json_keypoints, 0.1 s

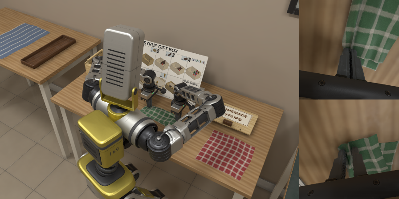R 432 11 14, 0 0 -100, -97 -25 0, 14. L 384 198 14, 0 0 -100, -97 -25 0, 2. Base. Camera -434 -689 1150, 50 54 -67, 73 -68 0
{"right": {"points": [431.6, 11.0, 134.4, 448.6, 15.6, 14.5, 415.6, 7.2, 14.3]}, "left": {"points": [383.5, 198.0, 134.3, 373.1, 195.5, 14.3, 394.7, 201.0, 14.3]}, "base": [0.0, 0.0, 0.000]}

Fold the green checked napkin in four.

{"right": {"points": [435.7, 12.2, 133.4, 463.5, 19.5, 13.5, 409.0, 5.6, 13.3]}, "left": {"points": [388.2, 199.4, 132.3, 368.4, 194.4, 12.2, 408.4, 204.7, 12.4]}}
